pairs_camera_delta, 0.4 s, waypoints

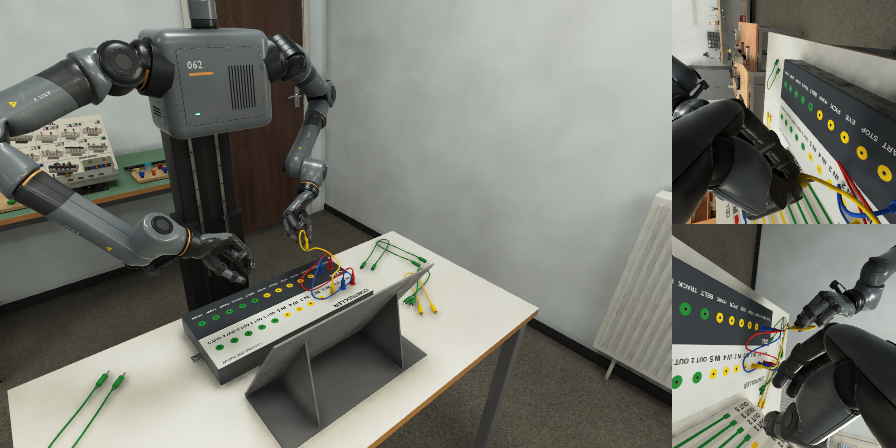R -216 114 938, 71 68 19, 20 -45 87, 25, tips 17 26 124, 25 67 125, 6 67 124, -13 41 66. L -95 45 1164, 35 91 -20, 87 -24 43, 3, tips 18 -32 124, 24 -49 124, 6 -53 126, -14 -43 56. Base. Camera 763, 2 -89 -46

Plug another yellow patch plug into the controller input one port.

R: position x=+0 y=+0 z=+0 grip=-1 thumb thumb_x=+0 thumb_y=+0 thumb_z=+0 index index_x=+0 index_y=+1 index_z=+0 middle middle_x=+0 middle_y=+0 middle_z=+0 ring ring_x=+0 ring_y=+0 ring_z=+0 | L: position x=-30 y=+37 z=-11 rotation rx=+0.3 ry=-3.1 rz=-1.6 grip=-3 thumb thumb_x=+0 thumb_y=-10 thumb_z=-3 index index_x=+0 index_y=+3 index_z=-1 middle middle_x=+0 middle_y=+8 middle_z=-4 ring ring_x=+0 ring_y=+0 ring_z=+0
